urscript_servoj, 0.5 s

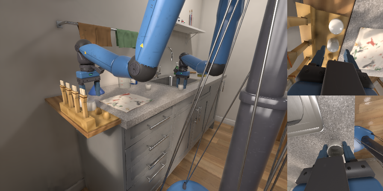R joints 33 -2 106 1 -104 57, 370 -397 944, 1 1 -100, -100 -2 -1, 48. L joints 9 14 94 2 -108 -7, 515 276 992, 1 -3 -100, 2 -100 3, 62. Torso joints 829. Base. Camera -110 573 1199, 64 -70 -31, -74 -68 1
servoj([0.5689, -0.0358, 1.8440, 0.0158, -1.8093, 0.9890]) # right
rq_move(125) # right
servoj([0.1547, 0.2479, 1.6447, 0.0320, -1.8891, -0.1293]) # left
rq_move(86) # left
set_torso([0.829])
set_base([0.000, 0.000, 0.0000])

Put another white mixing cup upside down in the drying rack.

servoj([0.5391, -0.0297, 1.9318, 0.2619, -1.9536, 1.1356]) # right
rq_move(134) # right
servoj([0.1931, 0.1562, 1.8019, 0.3476, -1.8876, -0.0199]) # left
rq_move(75) # left
set_base([0.000, 0.000, 0.0002])
